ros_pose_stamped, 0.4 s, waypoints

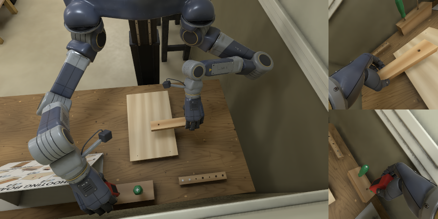R 633 -150 240, 0 0 -100, 88 47 0, 35, tips 17 22 124, 20 74 125, 4 72 125, -12 71 121, -28 69 109. L 385 155 132, 0 0 -100, -100 0 0, 33, tips 15 -22 124, 20 -71 126, 5 -71 125, -13 -71 121, -27 -66 109. Base. Camera 669 5 819, -46 7 -89, 11 99 2
right_pose: {position: {x: 0.6328, y: -0.1503, z: 0.2397}, orientation: {x: -0.514, y: -0.858, z: 0.000, w: 0.001}}
right_gripper: {position: 0.0354}
right_thumb: {thumb_x: 0.0165, thumb_y: 0.0225, thumb_z: 0.1241}
right_index: {index_x: 0.0200, index_y: 0.0736, index_z: 0.1253}
right_middle: {middle_x: 0.0042, middle_y: 0.0722, middle_z: 0.1255}
right_ring: {ring_x: -0.0124, ring_y: 0.0706, ring_z: 0.1214}
right_little: {little_x: -0.0279, little_y: 0.0693, little_z: 0.1095}
left_pose: {position: {x: 0.3847, y: 0.1555, z: 0.1324}, orientation: {x: 0.707, y: -0.708, z: -0.002, w: 0.000}}
left_gripper: {position: 0.0334}
left_thumb: {thumb_x: 0.0149, thumb_y: -0.0223, thumb_z: 0.1242}
left_index: {index_x: 0.0203, index_y: -0.0707, index_z: 0.1257}
left_middle: {middle_x: 0.0050, middle_y: -0.0707, middle_z: 0.1253}
left_ring: {ring_x: -0.0126, ring_y: -0.0708, ring_z: 0.1214}
left_little: {little_x: -0.0272, little_y: -0.0661, little_z: 0.1093}
base: {forward: 0.0000, left: 0.0000, turn_left: 0.000}

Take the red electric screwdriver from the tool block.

right_pose: {position: {x: 0.6327, y: -0.1500, z: 0.2490}, orientation: {x: -0.514, y: -0.858, z: 0.000, w: 0.000}}
right_gripper: {position: 0.0208}
right_thumb: {thumb_x: 0.0196, thumb_y: 0.0657, thumb_z: 0.1050}
right_index: {index_x: 0.0198, index_y: 0.0465, index_z: 0.1171}
right_middle: {middle_x: 0.0047, middle_y: 0.0574, middle_z: 0.1201}
right_ring: {ring_x: -0.0116, ring_y: 0.0643, ring_z: 0.1198}
right_little: {little_x: -0.0278, little_y: 0.0686, little_z: 0.1095}
left_pose: {position: {x: 0.3846, y: 0.1554, z: 0.1326}, orientation: {x: 0.707, y: -0.708, z: -0.002, w: 0.001}}
left_gripper: {position: 0.0184}
left_thumb: {thumb_x: 0.0189, thumb_y: -0.0664, thumb_z: 0.1051}
left_index: {index_x: 0.0199, index_y: -0.0425, index_z: 0.1156}
left_middle: {middle_x: 0.0047, middle_y: -0.0553, middle_z: 0.1198}
left_ring: {ring_x: -0.0123, ring_y: -0.0650, ring_z: 0.1198}
left_little: {little_x: -0.0279, little_y: -0.0664, little_z: 0.1093}
